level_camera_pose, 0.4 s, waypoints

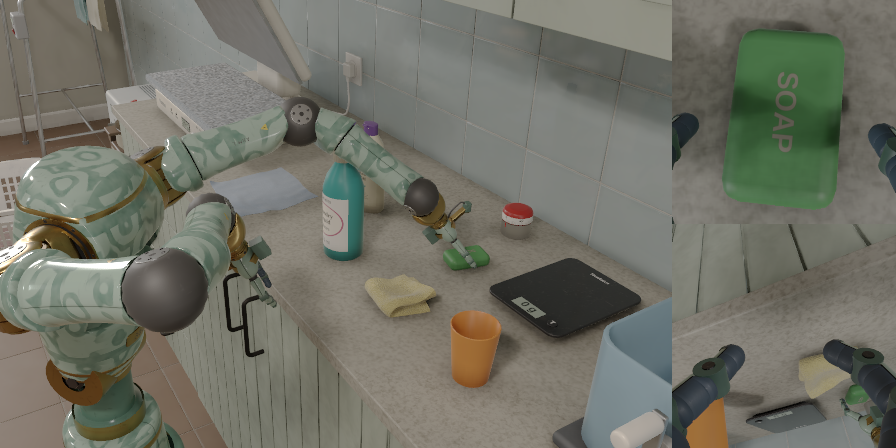R -104 596 881, 41 88 23, -24 -14 96, 33, tips 0 -22 97, 0 22 97. L 240 678 1138, 54 80 25, 33 7 -94, 72, tips 0 42 96, 0 -41 97. Camera 707, 0 48 88, 100 0 0
R474649470541588523476486596033t500500500i500500500 L560670534554580525533507406072t500500500i500500500

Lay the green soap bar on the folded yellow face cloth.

L558671534552581526535507407035t500486500i500516500
